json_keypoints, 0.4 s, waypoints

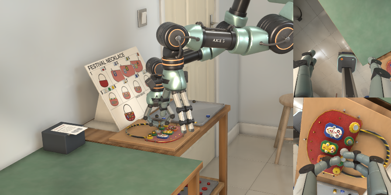R 446 -334 40, 0 0 -100, 88 -48 0, 4, tips 0 -12 129, 12 9 130, -12 10 131. L 615 135 243, 0 0 -100, 0 -100 0, 126, tips 0 75 145, 12 -74 147, -12 -74 147. Base. Camera 1195 1283 699, -38 -88 -29, -91 41 -4
{"right": {"points": [445.8, -334.8, 159.9, 435.2, -328.6, 39.9, 456.2, -340.1, 39.9], "thumb": [0.0, -11.6, 129.1], "index": [11.5, 9.1, 130.4], "middle": [-11.5, 9.8, 130.8]}, "left": {"points": [615.7, 135.1, 362.7, 615.5, 62.2, 242.6, 615.4, 208.3, 242.8], "thumb": [0.0, 75.1, 145.4], "index": [11.5, -74.1, 146.5], "middle": [-11.5, -74.1, 146.5]}, "base": [0.0, 0.0, 0.000]}

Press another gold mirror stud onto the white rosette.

{"right": {"points": [450.3, -332.5, 154.2, 441.9, -327.1, 34.2, 459.8, -337.2, 34.2], "thumb": [0.0, -9.6, 128.1], "index": [11.5, 7.8, 129.9], "middle": [-11.5, 8.6, 130.2]}, "left": {"points": [614.6, 134.7, 363.3, 614.3, 61.7, 243.3, 614.3, 207.8, 243.4]}, "base": [-0.2, -0.1, 0.000]}
